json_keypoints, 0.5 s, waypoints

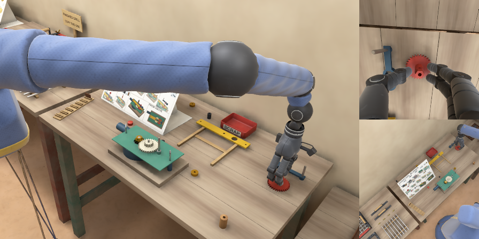R 833 -635 45, -5 -1 -100, -99 -13 5, 35, tips 0 -29 176, 15 28 178, -15 29 178. Base. Camera -59 -1086 889, 55 62 -56, 76 -65 4
{"arm": {"points": [839.0, -634.7, 164.8, 860.1, -631.9, 43.6, 806.0, -638.8, 46.4], "thumb": [0.0, -28.7, 176.5], "index": [15.2, 28.3, 177.7], "middle": [-15.2, 28.6, 177.5]}, "base": [0.0, 0.0, 0.000]}

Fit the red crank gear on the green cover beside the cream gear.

{"arm": {"points": [838.6, -634.3, 157.4, 859.6, -631.3, 36.3, 806.5, -638.1, 38.8], "thumb": [0.0, -28.6, 176.3], "index": [15.2, 27.9, 178.7], "middle": [-15.2, 26.6, 177.5]}}
